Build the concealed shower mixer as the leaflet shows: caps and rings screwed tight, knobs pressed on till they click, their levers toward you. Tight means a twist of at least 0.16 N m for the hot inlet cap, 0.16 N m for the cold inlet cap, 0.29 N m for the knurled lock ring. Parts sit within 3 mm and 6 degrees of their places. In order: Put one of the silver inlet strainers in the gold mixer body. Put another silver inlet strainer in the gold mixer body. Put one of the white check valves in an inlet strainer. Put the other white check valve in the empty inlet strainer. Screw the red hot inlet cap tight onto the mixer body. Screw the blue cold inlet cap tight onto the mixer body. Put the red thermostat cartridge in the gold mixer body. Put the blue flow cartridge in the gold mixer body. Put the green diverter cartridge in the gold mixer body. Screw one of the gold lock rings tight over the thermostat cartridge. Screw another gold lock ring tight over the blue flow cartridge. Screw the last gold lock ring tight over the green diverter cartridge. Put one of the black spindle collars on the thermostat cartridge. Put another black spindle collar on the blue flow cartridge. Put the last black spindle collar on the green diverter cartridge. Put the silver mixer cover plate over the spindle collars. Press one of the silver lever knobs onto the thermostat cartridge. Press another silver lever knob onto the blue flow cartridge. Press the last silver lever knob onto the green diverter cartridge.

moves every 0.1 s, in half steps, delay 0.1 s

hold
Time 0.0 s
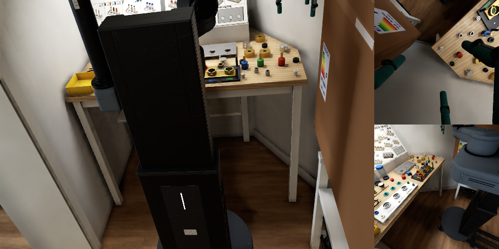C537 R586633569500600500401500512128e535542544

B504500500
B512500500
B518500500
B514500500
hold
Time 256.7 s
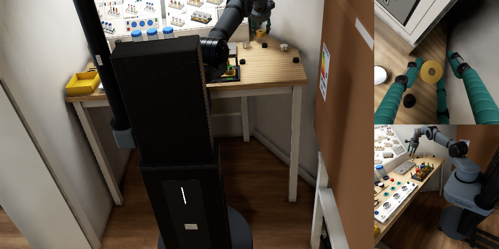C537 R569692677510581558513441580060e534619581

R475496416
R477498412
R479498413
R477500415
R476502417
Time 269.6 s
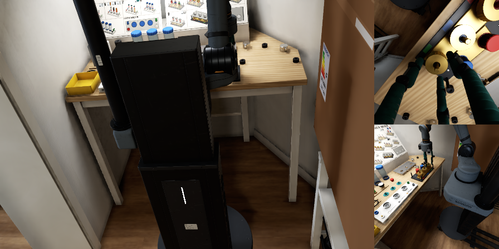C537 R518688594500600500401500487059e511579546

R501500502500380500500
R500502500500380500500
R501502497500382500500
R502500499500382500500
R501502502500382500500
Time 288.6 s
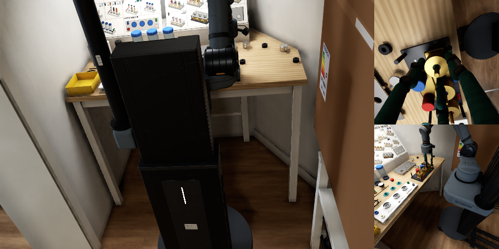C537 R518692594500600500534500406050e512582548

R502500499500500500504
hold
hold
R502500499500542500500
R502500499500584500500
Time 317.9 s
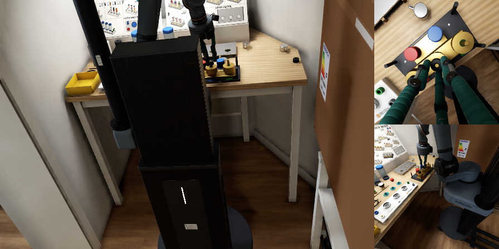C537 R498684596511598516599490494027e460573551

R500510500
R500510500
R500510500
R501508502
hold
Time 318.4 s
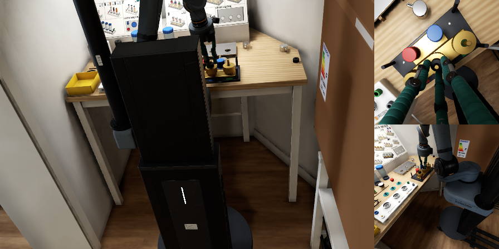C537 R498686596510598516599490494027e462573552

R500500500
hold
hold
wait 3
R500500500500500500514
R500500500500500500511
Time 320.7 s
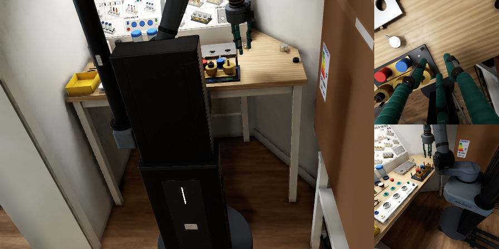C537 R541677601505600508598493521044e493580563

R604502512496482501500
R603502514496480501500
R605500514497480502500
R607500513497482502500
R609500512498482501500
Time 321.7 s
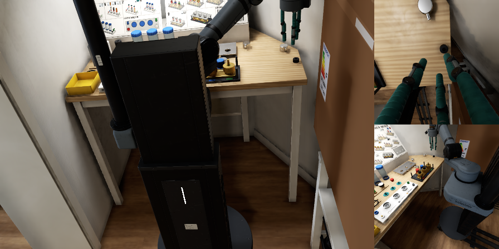C537 R592679607500600500586500551044e546613571

R526554507502496499500
R513562508
R504556507
R501540504
R501522502
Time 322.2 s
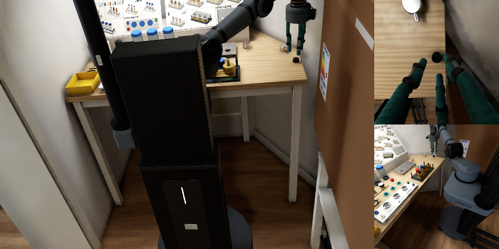C537 R595693608500600500585500553044e548621573

hold
hold
hold
hold
R502510499
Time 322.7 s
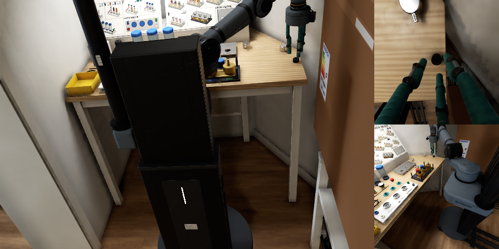C537 R596694608500600500585500553044e548621573

R502522499
R502532499
R502536499
R500530500
R503516501
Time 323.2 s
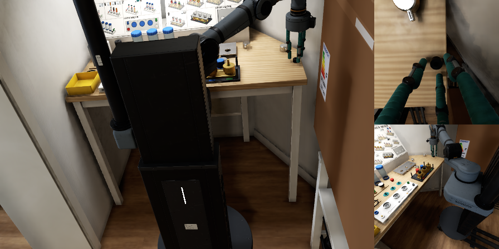C537 R596702607500600500585500553044e548624573

R501506502
hold
hold
R500500500500500500478
hold
hold
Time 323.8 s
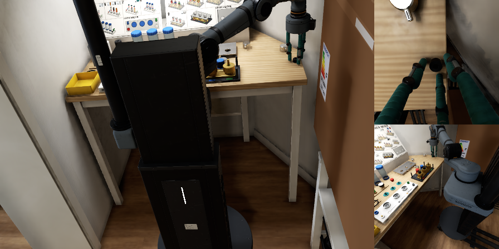C537 R596703608500600500585500553039e548625573

hold
hold
hold
hold
hold
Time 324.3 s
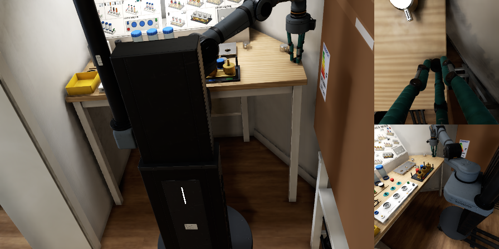C537 R596703608500600500585500553026e548625573

R496492501
R489480498
R467468493
R442462488
R416462486
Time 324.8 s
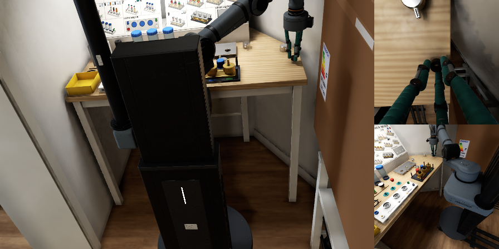C537 R590697606500600501585499553026e540614573

R404466485
R396470485
R395470483
R395470483
R397470482
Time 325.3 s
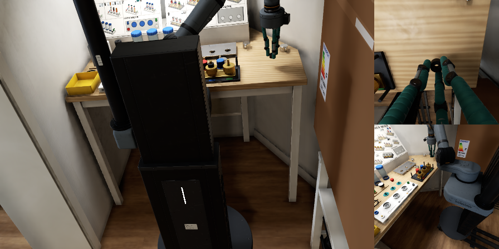C537 R563688602501600502585498553026e515595571

R397470482
R400468483
R400468483e415464480
R400472483
R399474481
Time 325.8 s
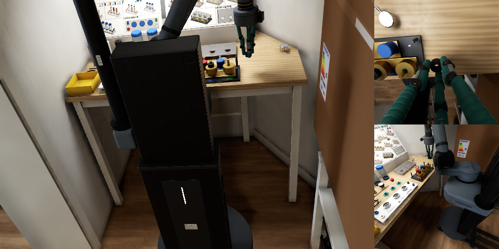C537 R535680597501600501585499553026e491583564

R406476481
R426488487
R450502493
R476512499
R492512503
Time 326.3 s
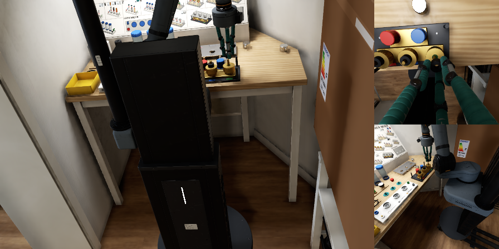C537 R518678594500600500585499553026e478578559

hold
R500502500
hold
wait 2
R500502500
R501506502
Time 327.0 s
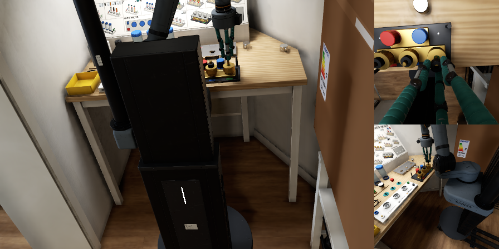C537 R518679594500600500585500553026e478578560

R501508502
R501510502
R500510500
R500510500
R500510500
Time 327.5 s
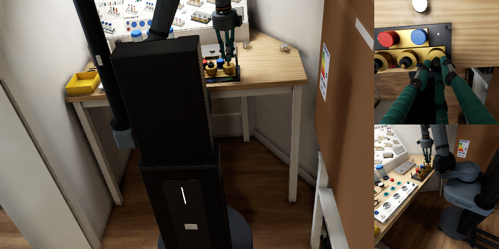C537 R518682594500600500585500553026e479579561

R498510501
R501510502
R500510500
R500510500
R500510500
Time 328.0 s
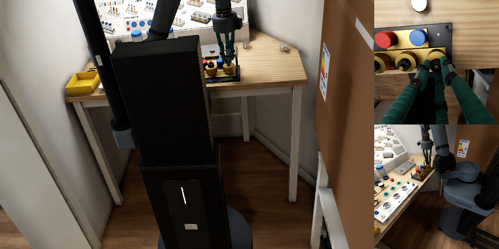C537 R518684594500600500585500553026e480580562

R500510500
R500510500
R501510502
R501510502
hold
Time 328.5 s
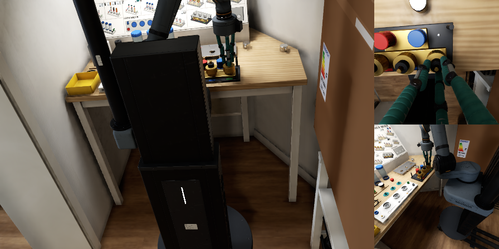C537 R518687594500600500585500553026e480581562

R500500500
hold
hold
hold
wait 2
R501500502500500500515
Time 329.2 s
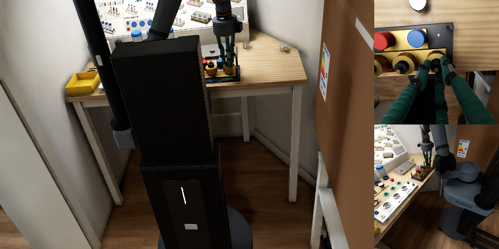C537 R518687594500600500585500553026e480581562

R501500502500500500512
hold
hold
hold
R500492500
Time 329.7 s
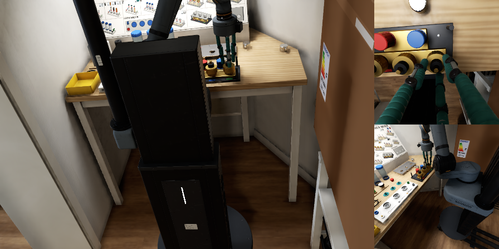C537 R518687594500600500585500553038e481581562

R498480501
R497466509500496500500
R494458521500490500520
R488466544498478501500
R480480568498466501500
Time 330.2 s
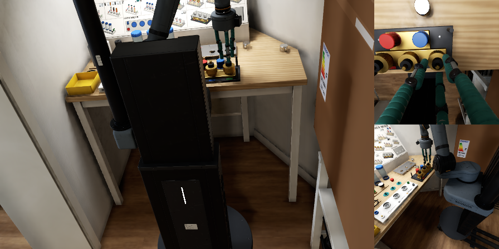C537 R517680597500600500582500558040e478579563

R472492588500458500500
R467498599500454500500
R469500598500450500500
R470502596503450501500
R473500597503450501500
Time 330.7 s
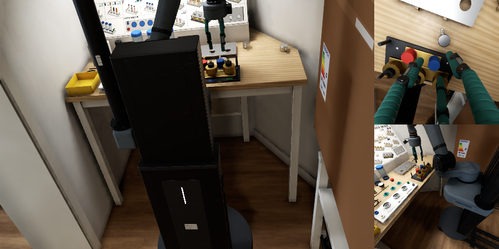C537 R509678622500600499551501586058e478585578

R474500599503452501500
R477510588503458501500
R482524570503466501500
R488538544503478501500
R496550519503490501500
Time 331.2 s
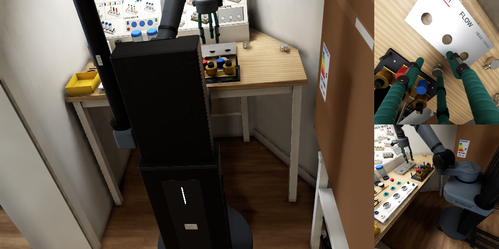C537 R502681644500600499515501599058e480596592

R500546507503496501500
R499532503
R501516502
hold
hold
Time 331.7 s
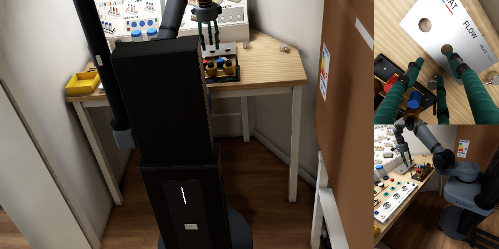C537 R502690646500600500512500599058e480599594

R502508499
R502518499
R502528499
R502534499
R501532497
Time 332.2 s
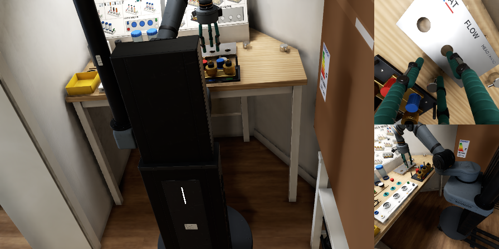C537 R502694645500600500512500599058e481601595

R500526500
R500518500
R500512500
hold
hold
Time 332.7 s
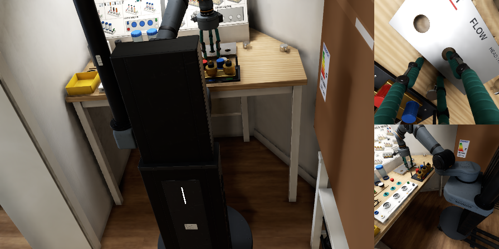C537 R502700645500600500512500599058e481603596

R500500500500500500472
hold
hold
hold
hold
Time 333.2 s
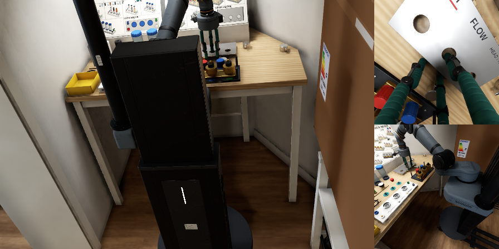C537 R502700645500600500512500599042e481603596

hold
hold
hold
hold
hold
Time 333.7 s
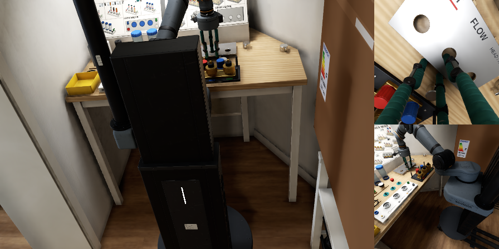C537 R502700645500600500512500599041e481603596

R502490499
R502480499
R501460502
R497446499
R496440493
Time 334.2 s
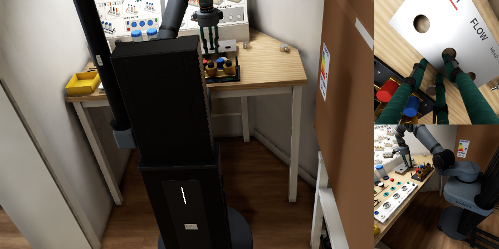C537 R502693645500600499512501599041e481599594

R495446482
R496460462
R496472443
R492480426
R491484417
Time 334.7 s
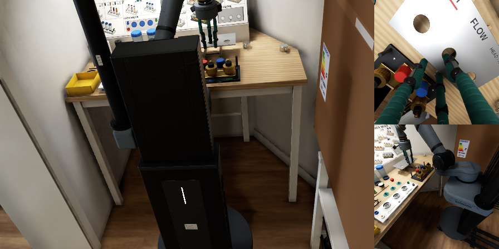C537 R501683633500600500512500599041e477588583

R491486415
R491484415e472464439
R493484413e473470441
R495486412
R495488412
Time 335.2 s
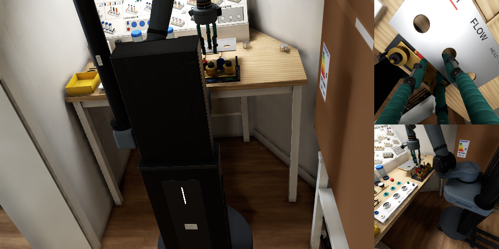C537 R500679610500600501512499599041e470578566

R493488413
R491488415
R493490421
R494498437
R495504456
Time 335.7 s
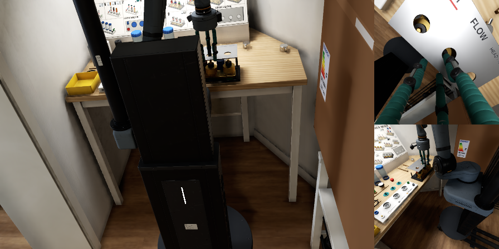C537 R498677588500600500512500599041e464572552

R497506478
R499506491
R502504499
hold
hold
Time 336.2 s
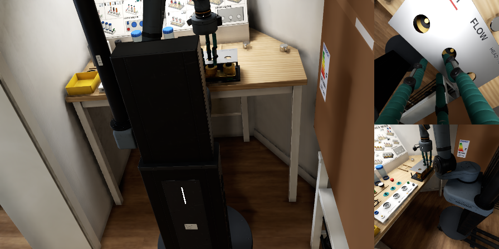C537 R498679585500600499512501599041e464571551

hold
R500500500
R500502500
R500504500
R498506501
R499506503500500500500
R501506502496500501500
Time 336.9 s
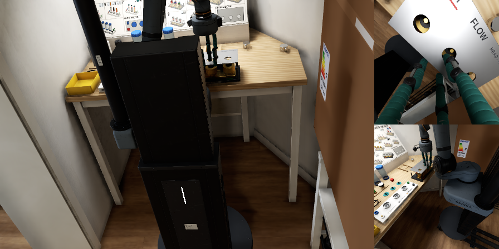C537 R498681585500600499512501599041e464572552

R501504502491500501500
R499500503487500502500
R501498504482500502500
R501498504481500503500
R502498503482500502500
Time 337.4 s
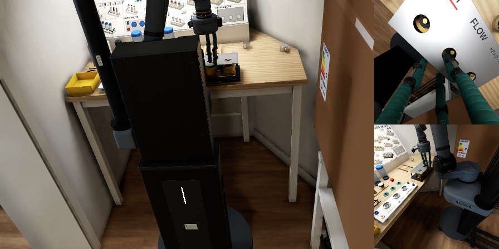C537 R498681586498599486512515598041e469575560

R501496502488500501500
R498496501493500500500
hold
hold
hold
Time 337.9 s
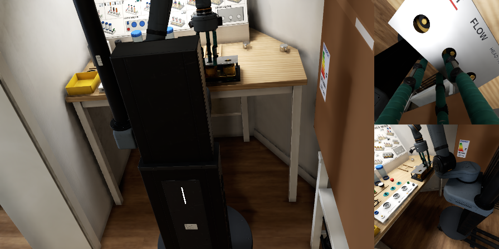C537 R498681587498597476512524596041e470577564

R502500499500500500514
R500500500500500500505
hold
hold
hold
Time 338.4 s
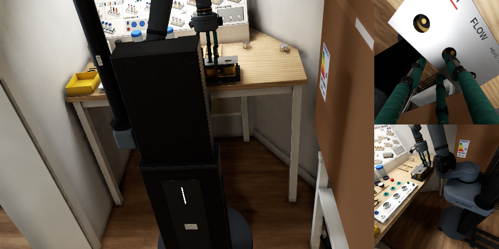C537 R498681586498597476512524596046e470577564

R500500500
R500498500
R501488502
R502478506
R502466511
R501458512
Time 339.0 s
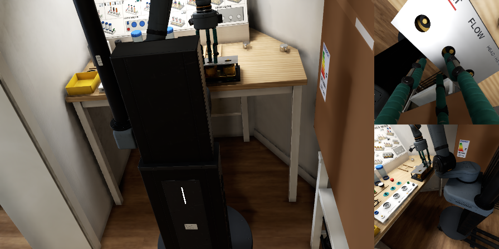C537 R498676588498597477512523597046e470576563

R499462510
R502472506
R501488502
hold
hold
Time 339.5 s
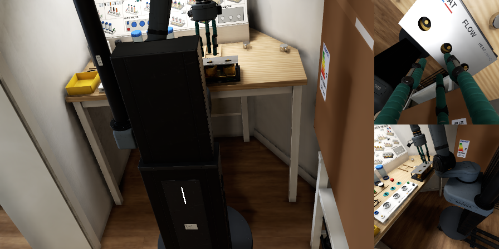C537 R498670589498597477512524596046e469575562

hold
B499500500
B493499500
B482499500
R502498496 B469500500
B458500501
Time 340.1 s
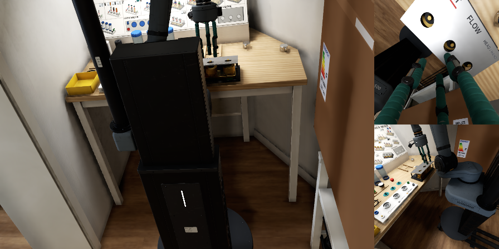C537 R498671582498597476512524596046e469575555

B449500501
B442500501
B437500500
R499498498 B436500501
B437500501
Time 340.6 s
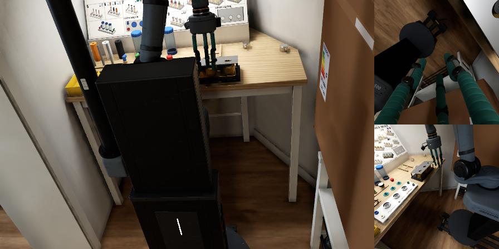C537 R493670551498597476512524596046e464575524

B441500501
B447500500
B456500500
B466500500
B478500501
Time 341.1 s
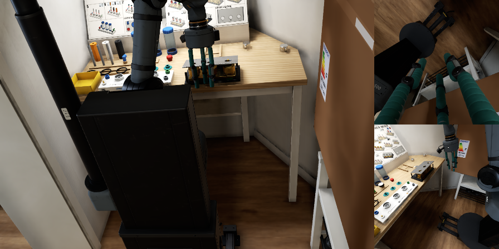C537 R490670524498597477511523597046e461574497

B491500500
hold
hold
hold
hold
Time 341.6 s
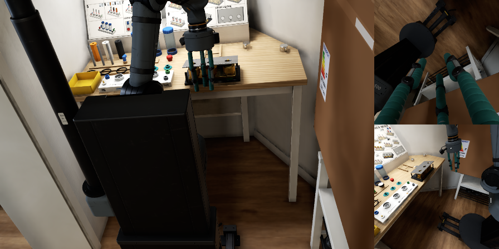C537 R490670522498597476511524596046e461575495

hold
hold
R501502509507500503490
R502504518517502508500
R504508531530502514500
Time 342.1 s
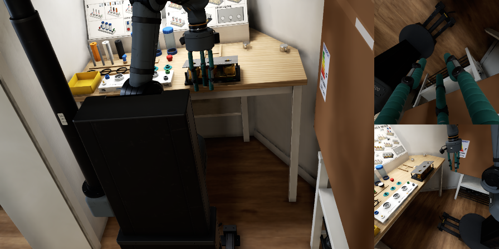C537 R490671524495598482511518598043e462574494

R504512546541502519500
R502514554548504519500
R502514558553504518500
R505514559553504515500
R508514559553504511500
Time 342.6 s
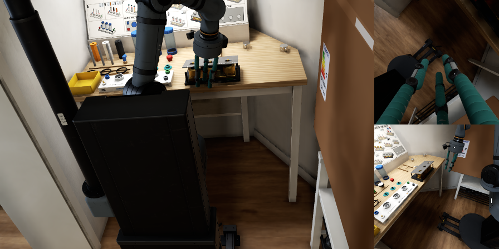C537 R490675538478595524514478597036e468573488

R508512559552506506500
R508512559552508502500
R508512557552508495500
R508512557550508489500
R508512557548512485500
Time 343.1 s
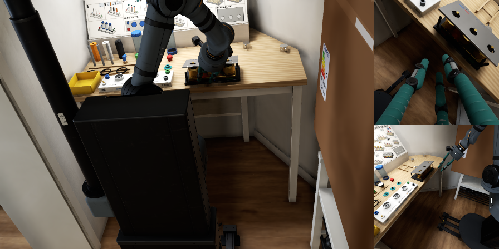C537 R492678554480573565519437576036e474578487

R510512558547514481500
R510514556547514476500
R512514554546516475500
R512512552545518473500
R514510546542518473500e492590520
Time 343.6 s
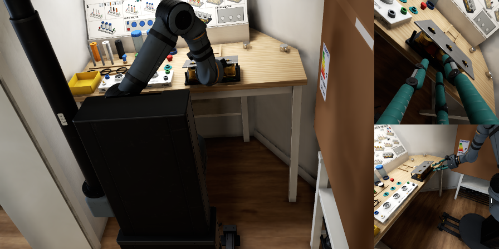C537 R495681569501540591511409540036e477596491

R509508532532514479500
R503504519520510487500
R504500509510506493500
hold
hold
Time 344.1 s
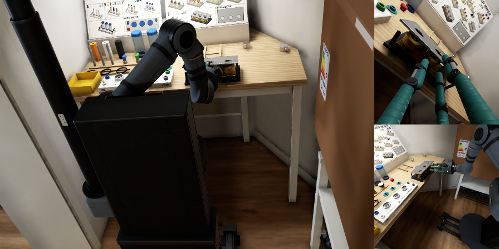C537 R496682574512524596503403524036e476608494

hold
hold
R498500501
R497500502
R495500503
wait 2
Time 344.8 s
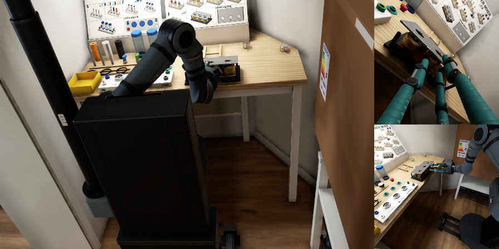C537 R495682574512524596503403524036e475608494

hold
R503500508500500500494
R505502516
R509506528
R509508535
R507508536
